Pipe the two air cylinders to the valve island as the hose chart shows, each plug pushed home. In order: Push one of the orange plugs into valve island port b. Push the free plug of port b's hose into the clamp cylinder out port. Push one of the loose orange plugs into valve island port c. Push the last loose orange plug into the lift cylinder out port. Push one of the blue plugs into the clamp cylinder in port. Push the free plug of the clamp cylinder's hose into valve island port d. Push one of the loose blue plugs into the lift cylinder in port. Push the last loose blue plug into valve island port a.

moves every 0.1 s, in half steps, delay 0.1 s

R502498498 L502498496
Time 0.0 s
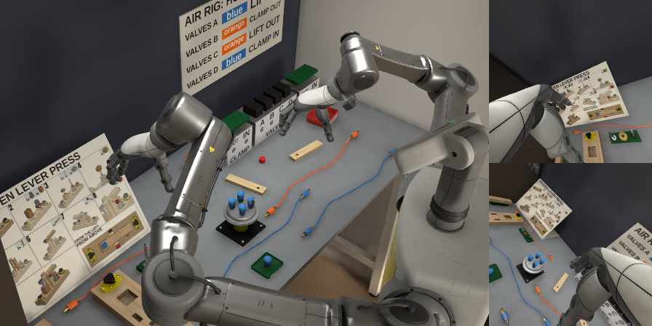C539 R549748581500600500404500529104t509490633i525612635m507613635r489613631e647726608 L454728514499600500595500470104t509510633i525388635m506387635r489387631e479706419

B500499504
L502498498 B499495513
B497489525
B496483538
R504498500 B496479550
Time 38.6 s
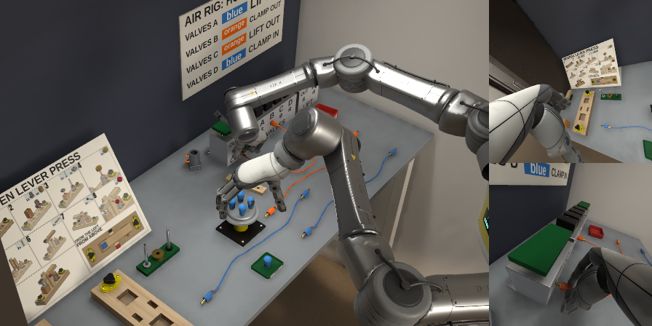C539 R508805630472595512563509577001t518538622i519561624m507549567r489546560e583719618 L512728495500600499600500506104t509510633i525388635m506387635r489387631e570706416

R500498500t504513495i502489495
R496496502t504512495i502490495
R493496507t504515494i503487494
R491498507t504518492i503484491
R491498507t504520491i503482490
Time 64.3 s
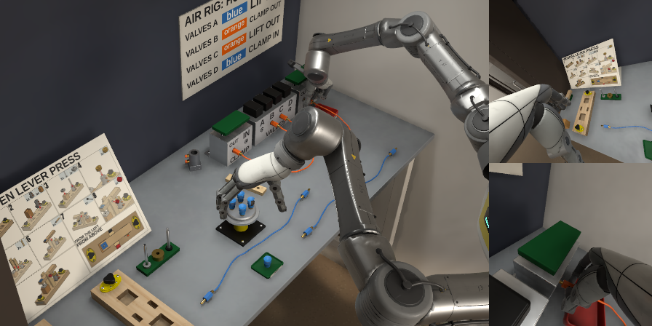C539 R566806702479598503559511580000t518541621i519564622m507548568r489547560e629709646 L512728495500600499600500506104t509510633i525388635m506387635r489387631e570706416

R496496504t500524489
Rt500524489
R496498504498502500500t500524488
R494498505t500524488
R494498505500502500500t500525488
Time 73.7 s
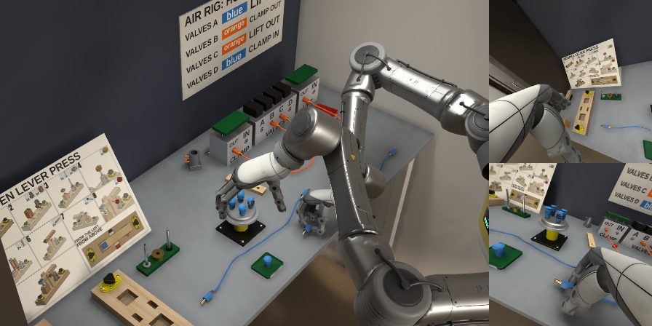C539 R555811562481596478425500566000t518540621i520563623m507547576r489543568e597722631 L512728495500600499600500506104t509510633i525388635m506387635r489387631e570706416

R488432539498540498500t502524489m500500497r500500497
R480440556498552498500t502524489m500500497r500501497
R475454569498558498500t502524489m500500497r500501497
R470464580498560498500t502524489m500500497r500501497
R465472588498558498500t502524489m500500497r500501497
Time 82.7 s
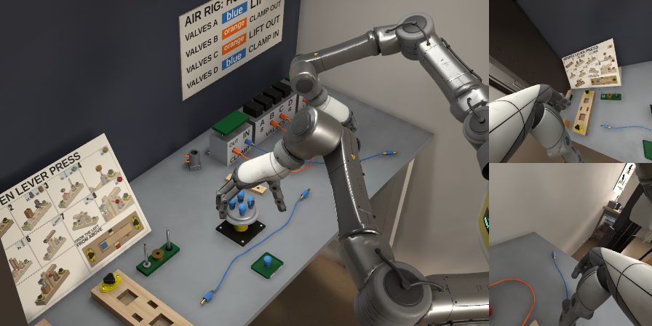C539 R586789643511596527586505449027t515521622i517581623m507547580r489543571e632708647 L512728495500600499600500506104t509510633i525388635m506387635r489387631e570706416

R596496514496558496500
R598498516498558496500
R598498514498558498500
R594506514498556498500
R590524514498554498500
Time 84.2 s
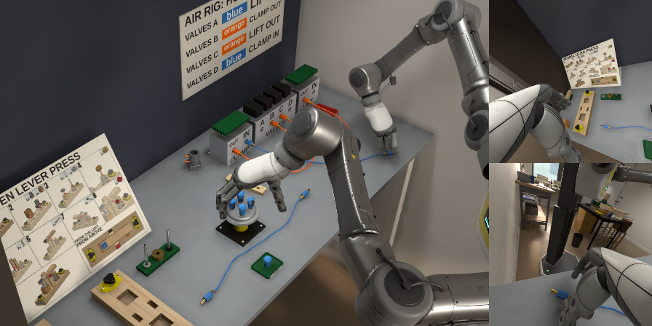C539 R625807648529596505518500402027t515521622i517581623m507547580r489543571e652696647 L512728495500600499600500506104t509510633i525388635m506387635r489387631e570706416

R502518500500494502500t501505500i501496500
R504524500500494500500i501496500
R504526500t501504500i501496500
R504526498t501504500i500496500
R504520498t501504500i500496500
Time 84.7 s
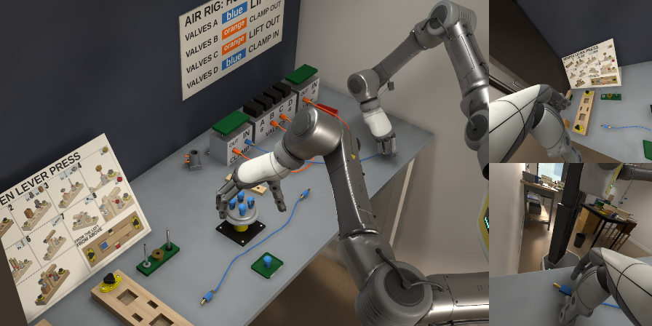C539 R625814648529596506522499402018t516527622i518575623m507547580r489543571e650701649 L512728495500600499600500506104t509510633i525388635m506387635r489387631e570706416

R502510498t501504500i500496500
R502504498t501504500i501496500
Rt501504500i501496500
Rt500504501i500496501
Rt501504501i500496501
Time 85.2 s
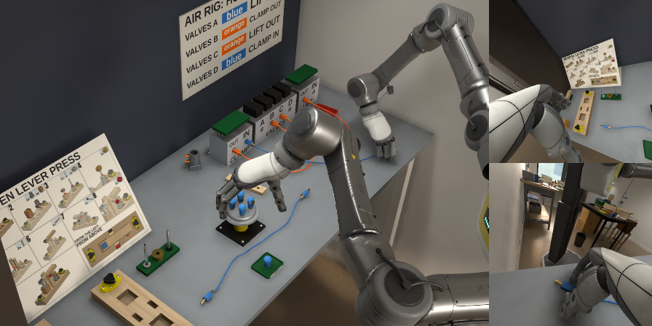C539 R625816648529596506522500402009t517533622i518569623m507547580r489543571e649702649 L512728495500600499600500506104t509510633i525388635m506387635r489387631e570706416

Rt501505500i500496500
Rt501506500i501495500
Rt501506500i501495500
Rt500501500i500495500
R502494498t501505497i501495497m500500499r500500499
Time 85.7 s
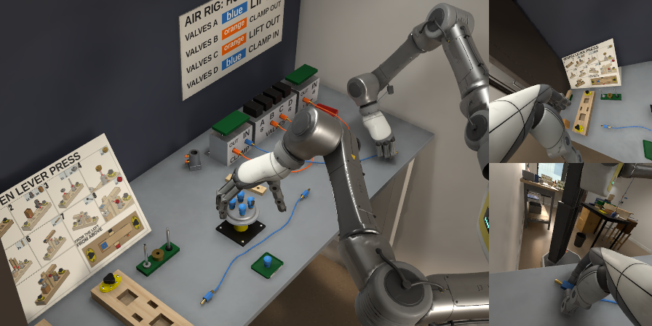C539 R625816648528596506522500402002t518538623i519565625m507547580r489543571e649702649 L512728495500600499600500506104t509510633i525388635m506387635r489387631e570706416

R502476498500498500500m500500498r500500498
R498456500502494500500t501508498i501495498m500500498
R490446503502478502500t501507499m500500498r500501498
R481448506500460502500t501508498i501494498m500500498r500501498
R471454511500448500500i501492497m500500498
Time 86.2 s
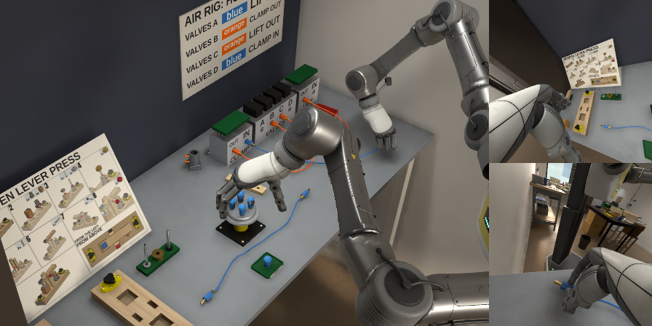C539 R623806649526596511537501407000t518540623i519563624m507547577r489544568e651696647 L512728495500600499600500506104t509510633i525388635m506387635r489387631e570706416

R467462514502444498500t501509497i501491496m500500498r500500498
R463468514502444500500t501509497m500500498
R460470516502444500500t501511496i502490496m500500498r500500498
R458474517502442500500t501511495i502490495m500500497r500501498
R456478519502442500500t501512495i502489495m500500497r500501498
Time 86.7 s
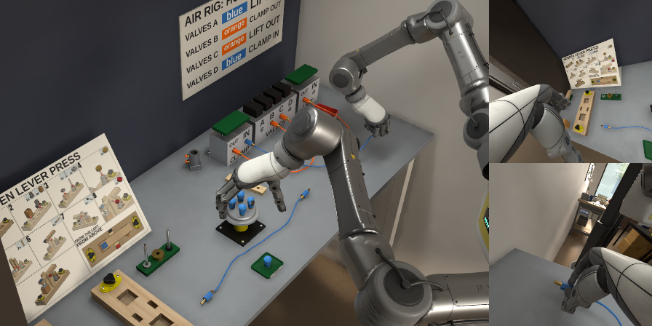C539 R612797654516596523579502438000t518540623i519563624m507547574r489544565e647698648 L512728495500600499600500506104t509510633i525388635m506387635r489387631e570706416

R450482521502444500500t501513495i502488494m500500497r500501497
R446486522502444502500t501512495i502489495m500500497e466518500
R444492524502442502500t501511495i502490495m500500497r500501497e466514498
R440494525502442502500t501511495m500501497
R441496527502442502500t501510496i501491496
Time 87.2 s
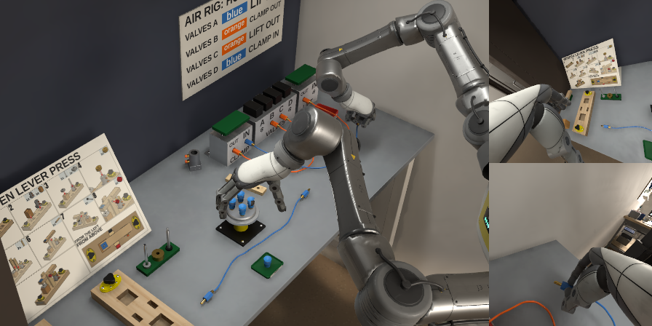C539 R597795662501596528599503486000t518540623i519563624m507548569r489546561e640702648 L512728495500600499600500506104t509510633i525388635m506387635r489387631e570706416

R439498527502442502500t501510496r500501499
R439498527502442502500t501510496
R439498529502444502500
R439498529500444502500t501509496
R439498529500442502500t501509496i502492496
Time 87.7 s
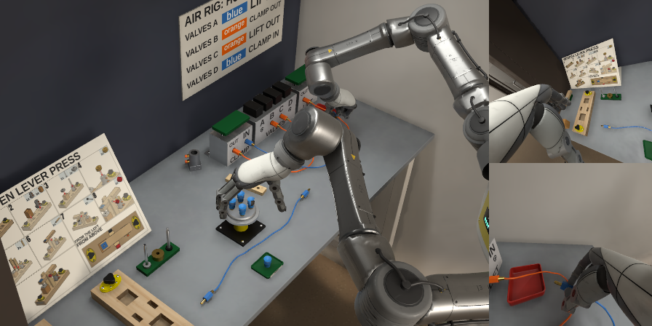C539 R579795670486596524592504538000t518540623i519563624m507549568r489547560e636704647 L512728495500600499600500506104t509510633i525388635m506387635r489387631e570706416

R437500529502442504500t501509496
R439506529502444504500t501509496
R447522528500456502500t501510496i501491496
R457538527500468502500t501511496
R468542524502478502500t501511495i501490495
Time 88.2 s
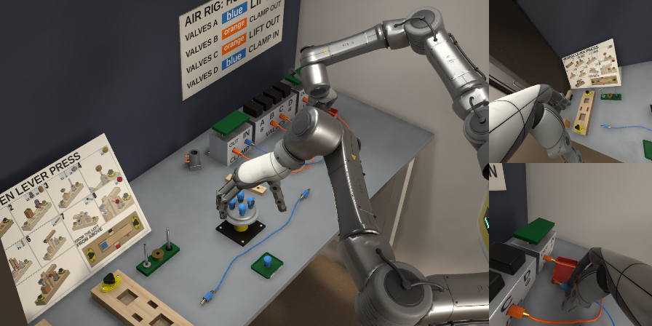C539 R563800678476596515568505573000t518540623i519563624m507549568r489547560e632707647 L512728495500600499600500506104t509510633i525388635m506387635r489387631e570706416

R480536516502486502500t501511495
R493520507t501510496i502491496
R500504500500498502500
Rt501509496i502492496
Rt501506498i501495498
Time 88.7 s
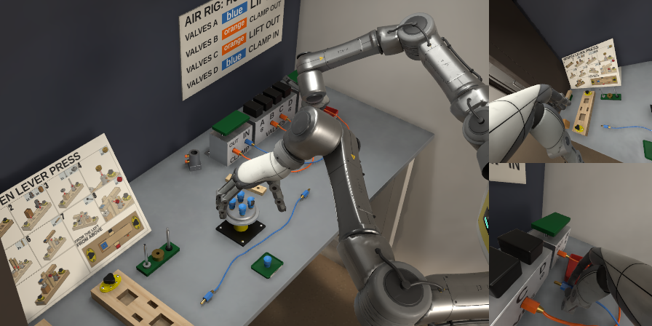C539 R560805681474596514563505577000t518540623i519563624m507549568r489547560e630710647 L512728495500600499600500506104t509510633i525388635m506387635r489387631e570706416

Rt500505498i500496498m500500501r500499501
R500500500m500500502
R494498505r500499502
R487496511m500499502
R483496514
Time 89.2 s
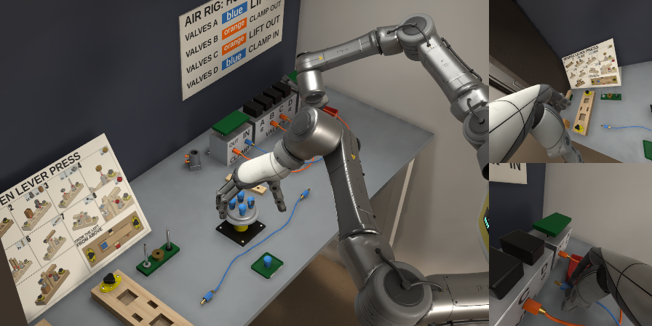C539 R559805682474596514563505577000t518540623i519563624m507548570r489546562e629711647 L512728495500600499600500506104t509510633i525388635m506387635r489387631e570706416

R483496512
R487496507
R491496507i501495498
R491496507
R491496507
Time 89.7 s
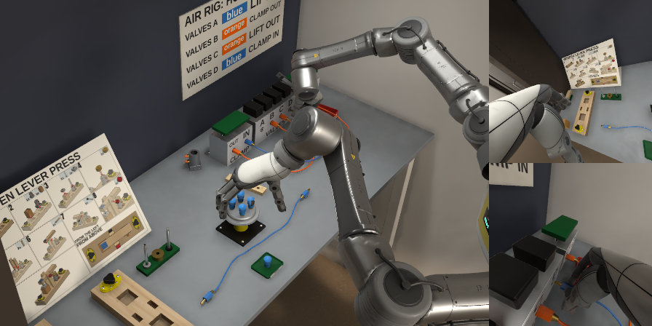C539 R555805686475596514563505577000t518540623i519563624m507547571r489546562e626713646 L512728495500600499600500506104t509510633i525388635m506387635r489387631e570706416

hold
Rt501507497i501494497m500501499r500500499
R500498500t501508497i501493497m500501498
Rt501509496i502492496r500500498
Rt501513495i502489495r500500499
R500498500t502521490i504481489r499500500
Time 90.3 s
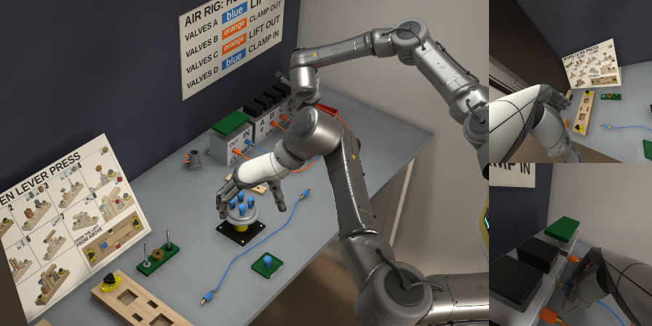C539 R554805686475596514563505577000t518540623i519563624m507548569r489546561e626714646 L512728495500600499600500506104t509510633i525388635m506387635r489387631e570706416

Rt503528486i505475484
Rt504528485
R502496498t504528485i506474483r500501499
Rt504528485m500500499
Rt504528485
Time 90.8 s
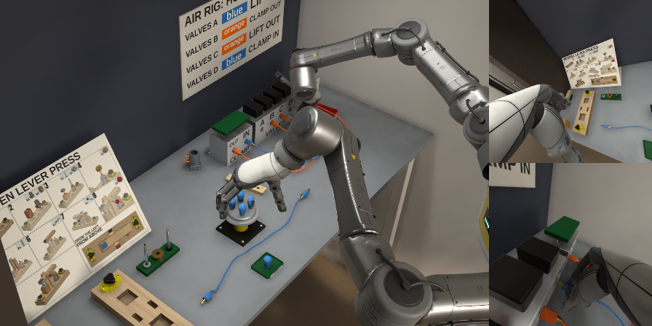C539 R554805686474596514563505577000t518541623i519563624m507548569r489547561e626714646 L512728495500600499600500506104t509510633i525388635m506387635r489387631e570706416

R506496499t503525486i505476485
Rt503528484i506474483
R502496500t503523488i505478487m500500499
R498496500t501518492i503483491m500501498r500501499
R498496500t501513494i502487494
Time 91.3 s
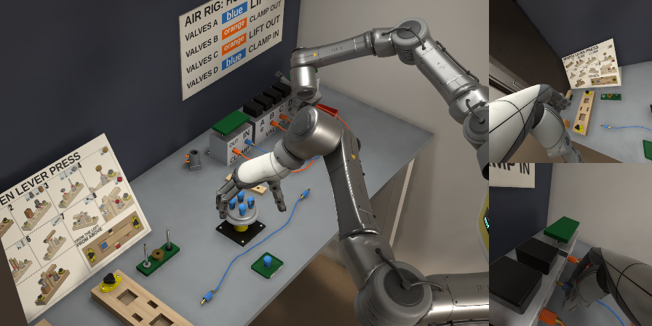C539 R554804686475596514563505577000t518541623i519563624m507549567r489547560e626713646 L512728495500600499600500506104t509510633i525388635m506387635r489387631e570706416

Rt501516492i503484492m499500500r500500499
R498498500t502519491i504482490r500499500
R500502498t502522489i504480488
R500502496t503524487i505477486m500500501
R500500496t503527485i505475484
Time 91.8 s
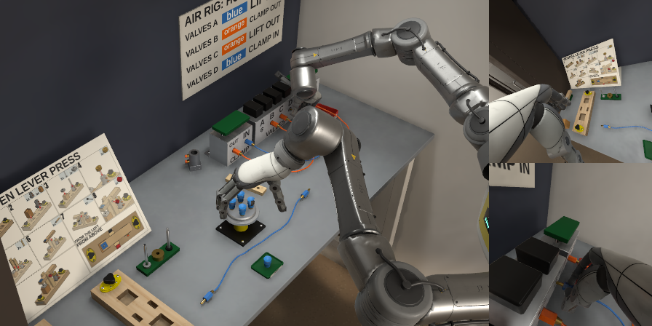C539 R554805686474596514563505577000t518541623i519563624m506549567r489547560e626714646 L512728495500600499600500506104t509510633i525388635m506387635r489387631e570706416

R501496494t503528485i505474483
Rt503528485
R500496498t503526486i505476485
Rt502520490i503480489m500500499
R500498500t501515493i502486493r500501499
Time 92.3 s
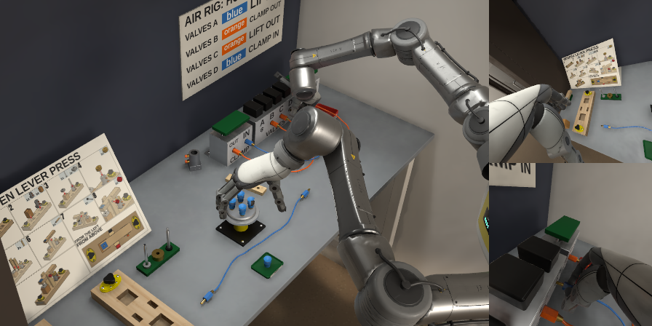C539 R554805686474596514563505577000t518541623i519563624m507549567r489547560e625714646 L512728495500600499600500506104t509510633i525388635m506387635r489387631e570706416

R498496502t501513494i502487494
Rt501513494r501500500
R498498500t501515493i503486493m500500501r500499501
R500498500t501514494i502487494
R500496500t501514494
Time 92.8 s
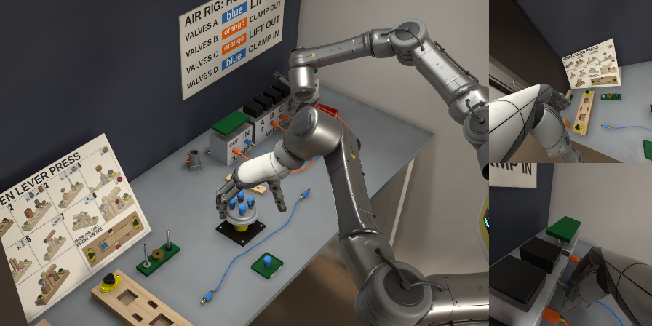C539 R553805687474596514563505577000t518541623i519563624m507549567r489547560e625714646 L512728495500600499600500506104t509510633i525388635m506387635r489387631e570706416

R498496500t502516492i503485492
R498498502500500502500t501515493i503486493
R496498502t501518492i503483491
Rt502520490i503480489
R498496502t503523488i504478487
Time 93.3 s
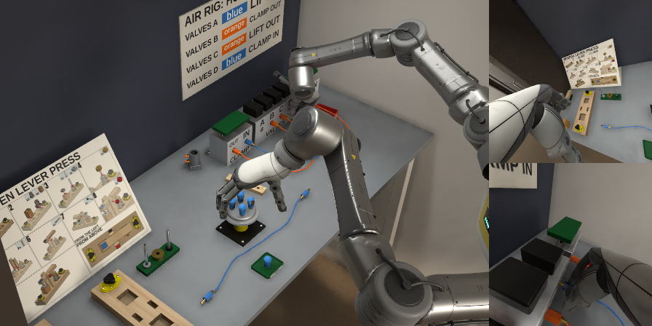C539 R552804687474595514563506577000t518541623i519563624m507549568r489546560e625714646 L512728495500600499600500506104t509510633i525388635m506387635r489387631e570706416

R498498502t503525486i505476485
R496498502t503528484i506474483
Rt503528484
R496498502t503528485
R496498504t503528484
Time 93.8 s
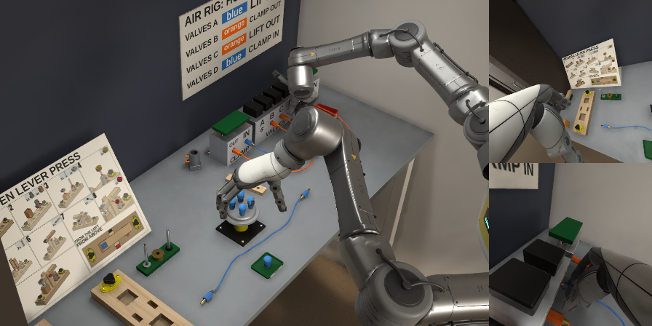C539 R552805688474595514563506577000t518541623i519563624m507549568r489546560e624715645 L512728495500600499600500506104t509510633i525388635m506387635r489387631e570706416

Rt503528484
R494498505t503528484
Rt503528485
R494496505t503528485
Rt503528485
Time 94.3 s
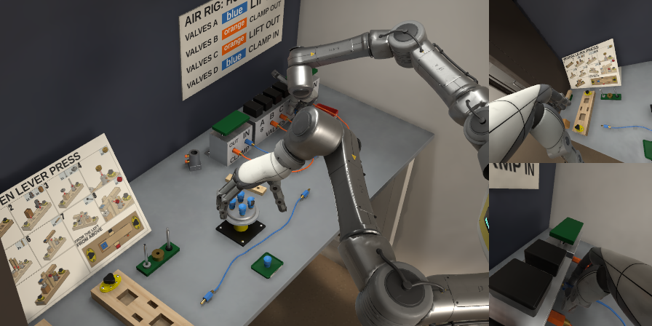C539 R551805688474595514563506577000t518540623i519562624m507549568r489546560e624715645 L512728495500600499600500506104t509510633i525388635m506387635r489387631e570706416

R494498505t503528485
R494498505t503528485
R494496503t503528485
Rt503528485
R494496503502500502500t503528485
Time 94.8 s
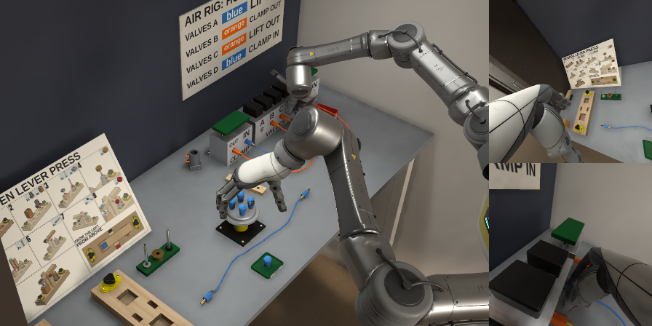C539 R551805689474595514563506577000t518541623i519562624m507549568r489546560e623716645 L512728495500600499600500506104t509510633i525388635m506387635r489387631e570706416

R494496505t503528485
R494496505500500502500t503528485
R500498500500500500500t503528485
Rt503528485
Rt503528485
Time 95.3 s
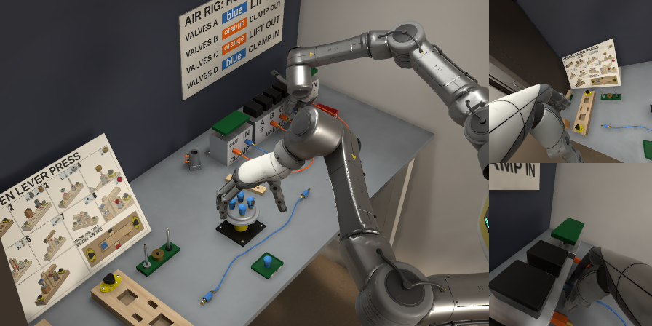C539 R551805689474595515563505577000t518541623i519562624m507549568r489546560e623716645 L512728495500600499600500506104t509510633i525388635m506387635r489387631e570706416

R500498498t503528485
Rt503528485
Rt503528485
R502498498t503528485
R506498495t503528485
Rt503528485
Rt503528485
